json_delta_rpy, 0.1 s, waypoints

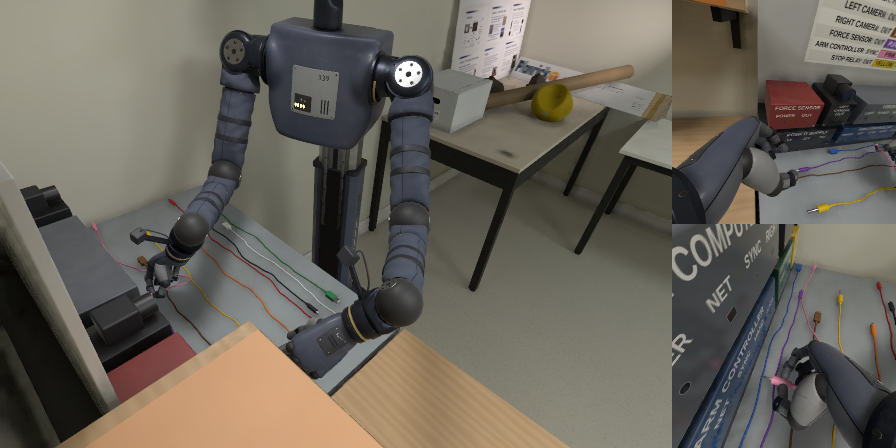R 554 -206 51, 50 3 -86, -44 -86 -28, 1, tips 18 34 106, 20 55 108, 7 45 63, -10 43 56, -22 42 51. L 647 191 203, -21 -67 -71, -96 29 0, 17, tips 15 -24 125, 15 -69 125, 6 -43 74, -10 -40 66, -21 -39 60. Base. Camera 1033 407 786, -76 -27 -59, -37 93 6

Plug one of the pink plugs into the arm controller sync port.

{"right": {"position": {"x": 13.5, "y": -14.8, "z": -0.5}, "rotation": {"roll": 0.8, "pitch": 0.6, "yaw": -3.5}, "grip": 0.00, "thumb": {"thumb_x": 0.5, "thumb_y": 9.9, "thumb_z": -5.2}, "index": {"index_x": 0.5, "index_y": -9.8, "index_z": -6.0}, "middle": {"middle_x": 0.0, "middle_y": 0.0, "middle_z": -0.1}, "ring": {"ring_x": -0.1, "ring_y": 0.2, "ring_z": -0.2}, "little": {"little_x": 0.3, "little_y": 0.0, "little_z": -0.1}}, "left": {"position": {"x": -0.6, "y": -0.5, "z": 0.0}, "rotation": {"roll": 0.7, "pitch": -0.2, "yaw": 0.0}, "thumb": {"thumb_x": 0.2, "thumb_y": 0.0, "thumb_z": 0.0}, "index": {"index_x": -0.1, "index_y": -0.5, "index_z": 0.3}, "middle": {"middle_x": -0.1, "middle_y": 0.0, "middle_z": 0.5}, "ring": {"ring_x": 0.0, "ring_y": 0.0, "ring_z": -0.7}, "little": {"little_x": 0.8, "little_y": 0.5, "little_z": 0.2}}, "base": {"forward": -0.5, "left": 0.0, "turn_left": 0.0}}
